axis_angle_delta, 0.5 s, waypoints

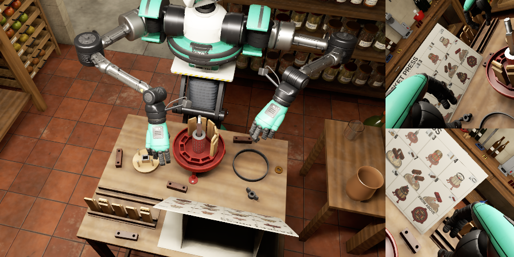R 537 -34 206, 0 2 -100, 96 27 0, 26, tips 15 26 125, 24 67 125, 6 67 125, -10 41 64, -22 40 58. L 423 271 275, 1 0 -100, -85 52 -1, 25, tips 15 -27 125, 24 -67 126, 6 -67 126, -10 -40 66, -22 -39 60. Base. Camera 1075 179 1146, -58 -12 -81, -21 98 0

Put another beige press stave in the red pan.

right position: 17.3 -3.2 -4.8; rotation: -0.07 0.00 -1.00 15.8; gripper: 2.6; thumb: 0.0 0.0 0.0; middle: 0.0 0.0 0.0; ring: 0.0 -0.1 0.1; little: 0.1 -0.1 0.2
left position: 0.0 0.0 0.0; gripper: 2.6; thumb: 0.0 0.0 0.0; index: 0.0 0.1 0.0; middle: 0.0 0.0 0.0; ring: 0.0 0.0 0.0; little: 0.0 0.0 0.0
base: 0.0 0.0 0.0
